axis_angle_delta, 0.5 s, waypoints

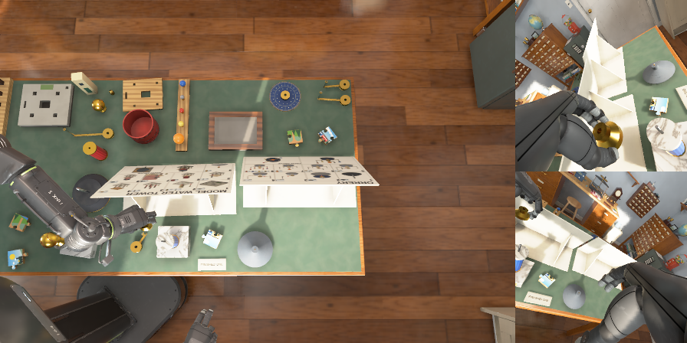R 400 -326 1197, 0 0 -100, 93 36 0, 72, tips 13 -4 105, 20 81 106, 6 82 105, -8 34 55, -18 33 50. L 454 -6 1069, -1 0 -100, -96 28 0, 31, tips 13 -17 105, 20 -61 106, 5 -59 105, -9 -36 47, -18 -35 43. Base. Camera 651 -281 2115, 14 14 -98, 70 -71 0

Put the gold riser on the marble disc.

right position: 0.0 0.0 0.0; gripper: 7.2; thumb: 0.0 0.0 0.0; index: 0.0 0.0 0.0; middle: 0.0 -0.1 0.0; ring: 0.0 0.0 0.0; little: 0.0 0.0 0.0
left position: -1.5 -5.7 -5.4; rotation: -0.07 -0.01 -1.00 8.0; gripper: 1.6; thumb: 0.1 -2.0 -0.5; index: -0.1 1.1 -0.2; middle: 0.1 0.8 -0.3; ring: 0.0 0.0 0.0; little: 0.0 0.0 0.0
base: 0.0 0.0 0.0
